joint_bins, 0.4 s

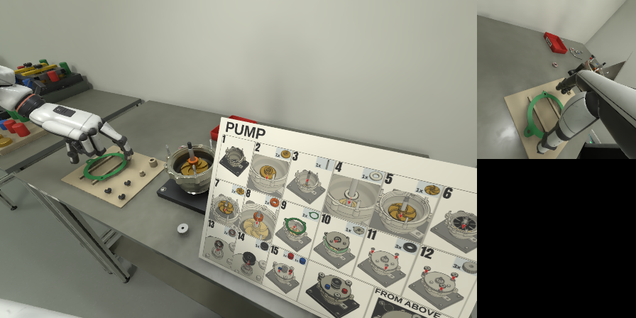R joints -44 48 77 -61 91 105, 584 328 913, 0 -1 -100, 29 -96 1, 136, tips 21 -16 175, 34 149 177, 9 149 178, -14 57 94, -30 56 84. Torso joints 586. Camera 136 -216 1321, 76 17 -63, 18 -98 -5

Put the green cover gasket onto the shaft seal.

127 135 128 128 121 136 255 128 128 128 128 128 128 128 128 128 128 128 128 128 128 128 128
